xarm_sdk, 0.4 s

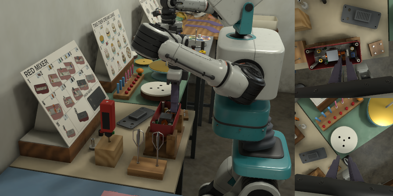R 376 -319 1039, -2 1 -100, -70 -72 0, 30. L 285 22 953, 0 0 -100, -1 -100 0, 15. Base. Camera 114 1247 1549, 20 -89 -41, -97 -23 1
right.set_servo_cartesian([375.7, -318.7, 1039.3, 179.8, 1.0, -44.1])
right.set_gripper_position(197)
left.set_servo_cartesian([285.1, 21.6, 953.0, 179.8, -0.1, -0.6])
left.set_gripper_position(98)
base.move(0.0, 0.0, 0.0)

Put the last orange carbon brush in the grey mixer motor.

right.set_servo_cartesian([465.7, -280.6, 1006.6, 180.0, 8.2, -67.8])
right.set_gripper_position(224)
left.set_servo_cartesian([296.0, 73.8, 998.7, 179.8, -0.1, -0.6])
left.set_gripper_position(125)
